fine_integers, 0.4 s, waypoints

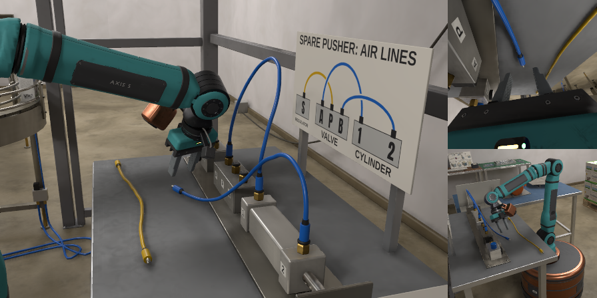R 412 276 72, -28 38 -88, -80 -59 0, 44. Camera 467 -728 452, 4 95 -31, 100 -5 1
41220,27647,7166,-25496,12857,6320,4353

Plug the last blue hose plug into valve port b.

41011,27870,5314,-25483,12868,6311,4353
